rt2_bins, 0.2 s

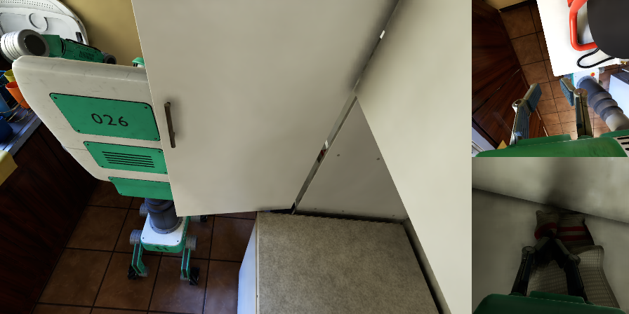R 252 -1100 904, 0 -81 -59, -100 0 0, 4. L 390 276 960, 0 0 -100, 0 -100 0, 36. Base. Camera -664 -347 1816, 65 -2 -76, 6 -99 8

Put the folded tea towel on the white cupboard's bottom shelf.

0 127 128 133 125 128 128 255 128 128 128 128 128 128 177 128 128 128
